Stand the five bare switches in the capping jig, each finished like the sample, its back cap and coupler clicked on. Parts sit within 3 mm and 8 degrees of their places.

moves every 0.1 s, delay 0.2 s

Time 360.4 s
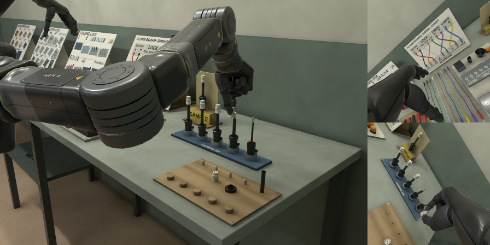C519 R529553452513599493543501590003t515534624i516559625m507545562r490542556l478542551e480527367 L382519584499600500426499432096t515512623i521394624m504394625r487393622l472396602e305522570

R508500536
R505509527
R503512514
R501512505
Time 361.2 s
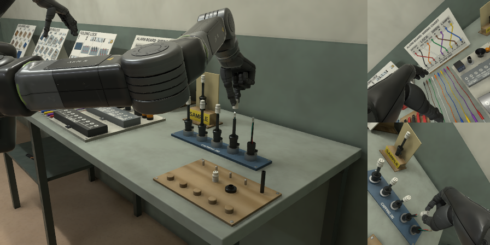C519 R534556474513599493552500586003t515534624i516559625m507545562r490542556l478542551e488523385 L382519584499600500426499432096t515512623i521394624m504394625r487393622l472396602e305522570

hold
hold
hold
R499499498
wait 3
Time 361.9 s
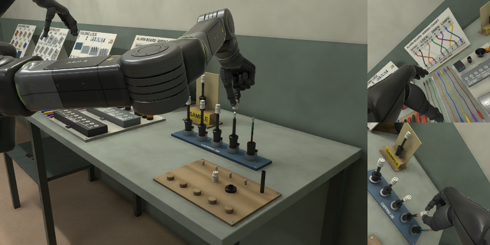C519 R534556473513599493551500586003t515534624i516559625m507545562r490542556l478542551e488523385 L382519584499600500426499432096t515512623i521394624m504394625r487393622l472396602e305522570

R500500499
R500501500
R499503500500500499500
R499504500
R499504500
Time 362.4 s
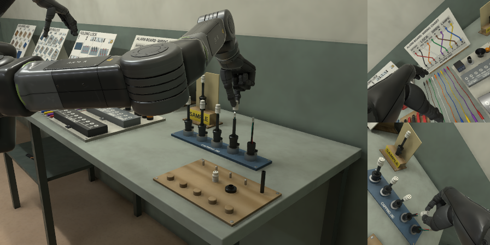C519 R535556473513599493551500586003t515534624i516559625m507545562r490542556l478542551e488523385 L382519584499600500426499432096t515512623i521394624m504394625r487393622l472396602e305522570

R500503500
R500504499
R500504499
R499504499
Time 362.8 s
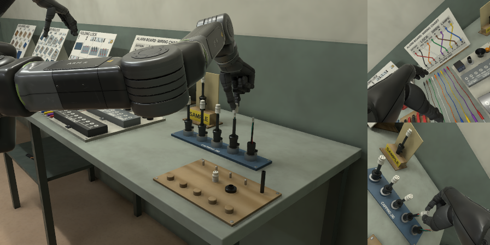C519 R535558474513599493551499586003t515534624i516559625m507545562r490542556l478542551e488524384 L382519584499600500426499432096t515512623i521394624m504394625r487393622l472396602e305522570

R499504499
R500504499
R500503499
hold
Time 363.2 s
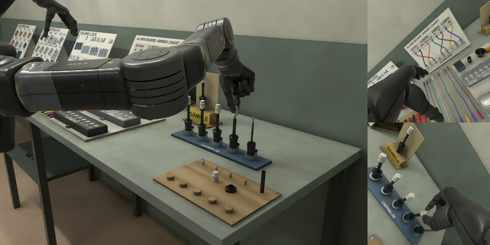C519 R535561473513599493551499586003t515534624i516559625m507545562r490542556l478542551e488524384 L382519584499600500426499432096t515512623i521394624m504394625r487393622l472396602e305522570

R499500500
R499500500e500496500
hold
hold
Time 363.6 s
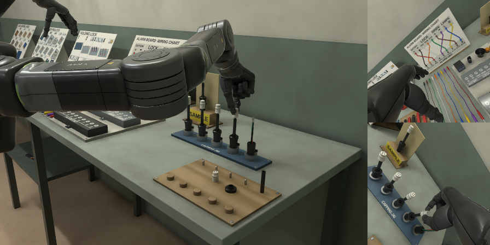C519 R535562474513599493551499586003t515534624i516559625m507545562r490542556l478542551e488525384 L382519584499600500426499432096t515512623i521394624m504394625r487393622l472396602e305522570

hold
hold
Rt501513496i502487495r500501500
Rt501514496
Ri502486495
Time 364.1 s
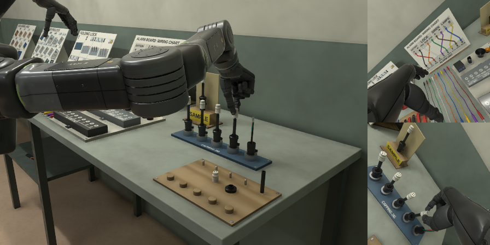C519 R535562474514599493551499586003t515534624i516559625m507545562r490542556l478542551e488524384 L382519584499600500426500432096t515512623i521394624m504394625r487393622l472396602e306523570

R499500499t501514495
R498501499
R498502499
R499503499
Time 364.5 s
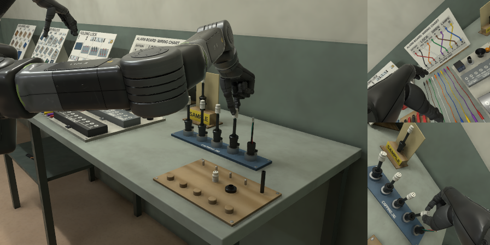C519 R535562474514599493551499586002t515535624i516558625m507545562r490543556l478542551e488524384 L382519584499600500426499432096t515512623i521394624m504394625r487393622l472396602e306523570

R499503498
R499503498
R499504498
R500504498
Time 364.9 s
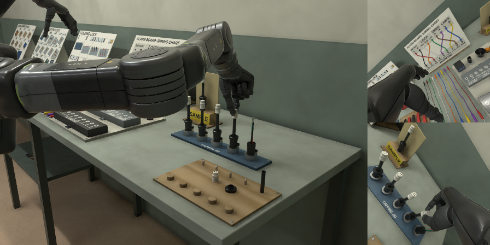C519 R534562474514599493551499586002t515535624i516558625m507545562r490543556l478542551e488524384 L382519584499600500426499432096t515512623i521394624m504394625r487393622l472396602e306523570

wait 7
R500502499t503513496
R500501499
R500500499
R499498499
